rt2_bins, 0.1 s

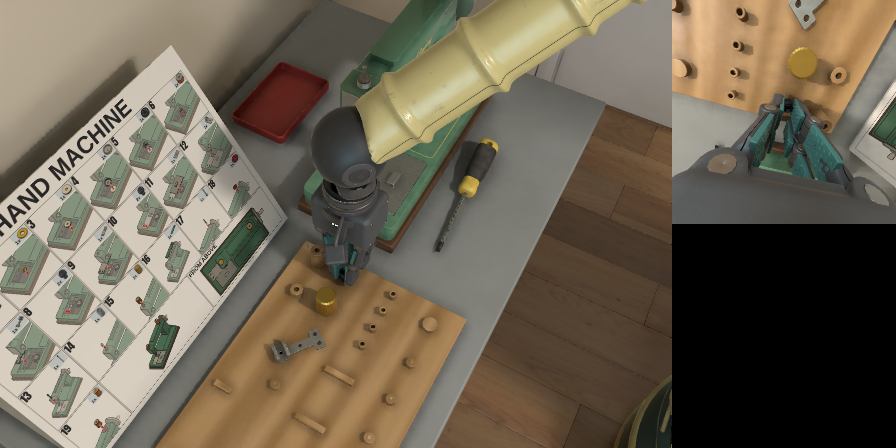R 862 129 40, -1 0 -100, 97 -23 -1, 12. Base. Camera 727 605 840, 17 -54 -82, -96 -29 -1

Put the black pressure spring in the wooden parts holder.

0 128 128 127 128 128 128 205 128 128 128
